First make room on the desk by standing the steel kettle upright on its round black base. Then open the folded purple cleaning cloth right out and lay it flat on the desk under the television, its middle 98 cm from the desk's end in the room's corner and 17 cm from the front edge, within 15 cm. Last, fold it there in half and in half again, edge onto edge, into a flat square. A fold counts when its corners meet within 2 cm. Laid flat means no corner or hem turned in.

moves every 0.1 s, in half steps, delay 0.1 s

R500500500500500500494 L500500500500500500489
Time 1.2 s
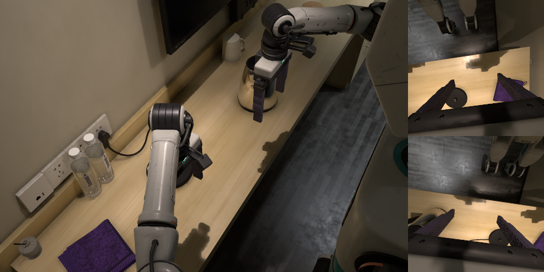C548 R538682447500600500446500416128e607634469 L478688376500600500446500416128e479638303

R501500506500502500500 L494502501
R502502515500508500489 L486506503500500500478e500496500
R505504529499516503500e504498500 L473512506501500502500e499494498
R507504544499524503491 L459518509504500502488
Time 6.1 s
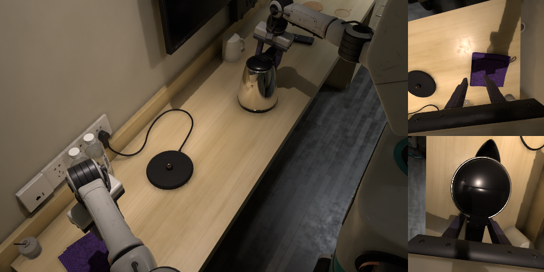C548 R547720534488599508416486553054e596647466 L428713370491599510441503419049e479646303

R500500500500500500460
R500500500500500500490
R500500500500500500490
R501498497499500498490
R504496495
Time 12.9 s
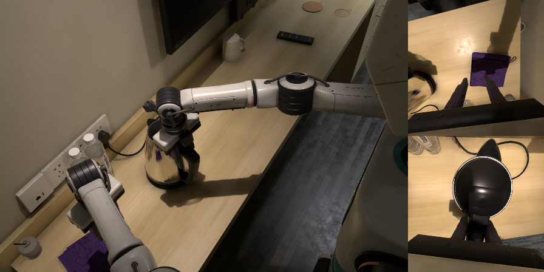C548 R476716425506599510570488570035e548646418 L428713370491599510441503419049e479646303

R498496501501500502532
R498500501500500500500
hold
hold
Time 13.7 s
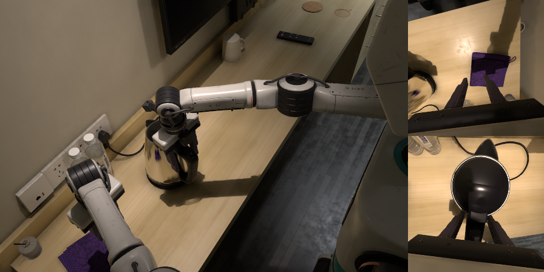C548 R476716426506599510570488570067e547645417 L428713370491599510441503419049e479646303

R497480499503500501500
R497458495
R500434488500500500500
R501416486
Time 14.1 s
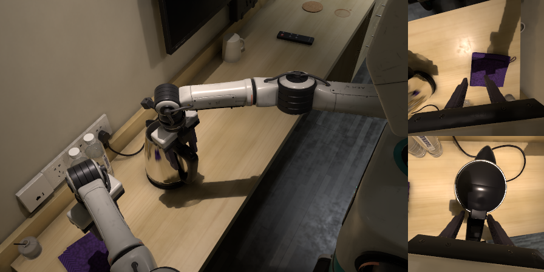C548 R476709425506599512570488570067e547641418 L428713370491599510441503419049e479646303

R504410486499498498500
R514420492497492499500
R525436504496486500500
R538456522494480501500
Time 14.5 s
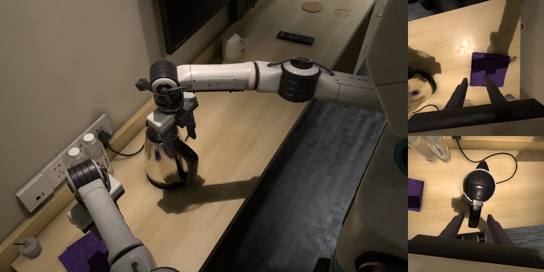C548 R478690422505599511567489573067e549633423 L428713370491599510441503419049e479646303

R549472530489472501500
R556484535489468501500 L498504501
R557488536489466501494e556502579 L499514503
R556490537491466500500e556496567 L498528505
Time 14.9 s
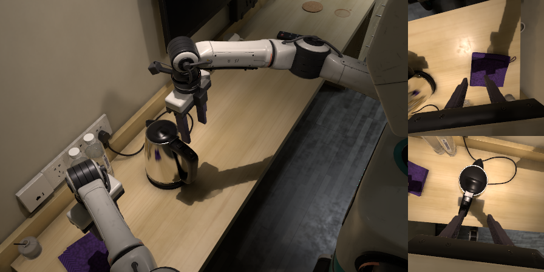C548 R488684429501600505550495587067e561633443 L428713371491599510441503419049e479647304

R557494539493466499489e560492561 L495540507498502501500
R558498541495466498500 L494552510
R559502543497466499495 L493560511498500504500
R560506544497466499500 L492558509
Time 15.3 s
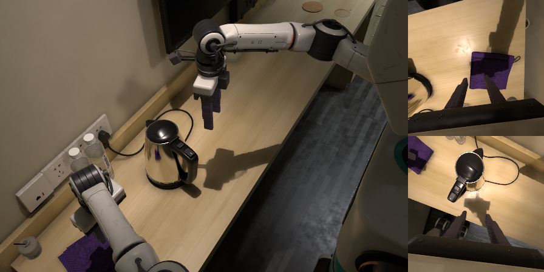C548 R501683438499600501525499597051e574633455 L427723372491599509441502419049e481651309

R558504545499466498495 L493550508499502503500
R558504545499464498500 L497542506
R557504544499464498495 L498534504
R558504545499466498500 L498526501
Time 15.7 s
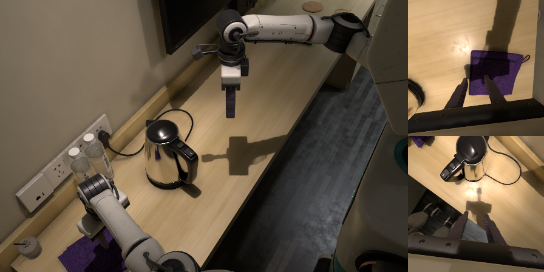C548 R514684448499600500498500600041e587635463 L426734374489599508440500420049e483655314

R558504545499466498500 L500522500
R556504542502468499500 L500520500
R549506539502470499500 L500518500
R538504531499476498500 L500514500
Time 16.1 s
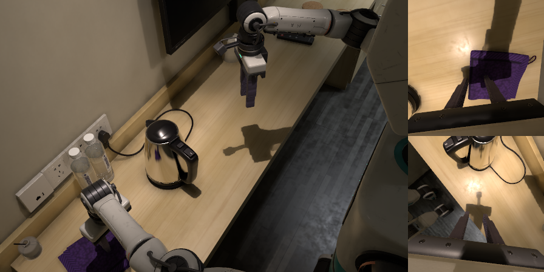C548 R526685458499600500472499596041e600636468 L425739374489599508440500420049e484657316

R528502521499484498500 L500510500
R515502510500492500500 L500508500
R505500504 L500508500
R498500501 L500508500500500500500
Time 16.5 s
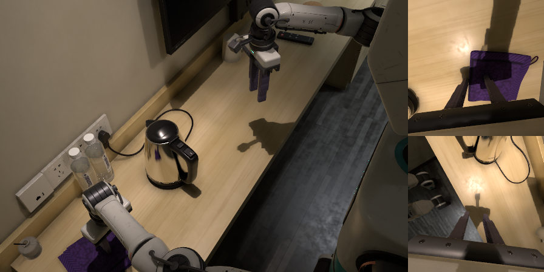C548 R532685462499600500462500593041e604637469 L425740374489599508440500420049e485658316

hold
hold
hold
R498500501
R497500502
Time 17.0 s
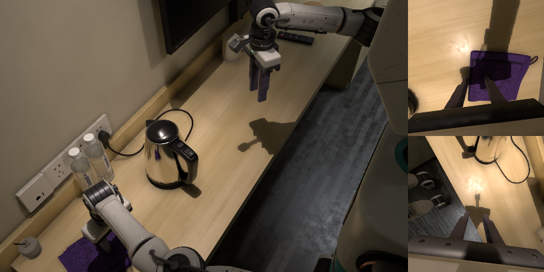C548 R532685462499600500462500593041e604637469 L425740374488599508440499420049e485658316

R497502502
hold
hold
R498500501 L500508500502500499484
R502500503499496498500
